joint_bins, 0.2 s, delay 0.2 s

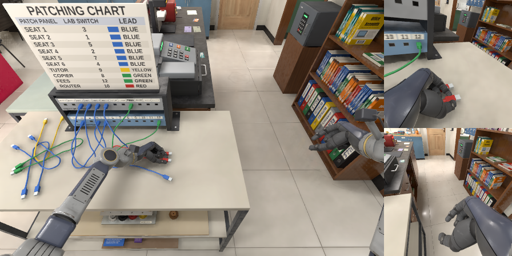R joints 76 35 -40 113 47 -90 32, 458 -372 1058, 28 45 -85, 85 -53 0, 15, tips 15 25 124, 15 68 125, 6 43 74, -10 40 66, -22 39 59. L joints 52 33 -70 67 82 -46 -8, 547 116 833, -10 -70 -71, -99 14 -1, 1, tips 17 -36 124, 16 -59 125, 6 -44 72, -10 -40 64, -21 -39 58. Torso joints 633. Base. Head 0 47. Camera 112 -1 1494, 68 0 -73, 0 -100 0

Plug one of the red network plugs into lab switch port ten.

128 128 128 128 128 128 128 40 128 128 128 128 128 128 128 128 128 128 128 128 128 128 128 131 129 127 135 124 125 135 0 128 128 128 128 128 128 128 128 127 128 128 127 128 128 127 128 128 128 128 128 128
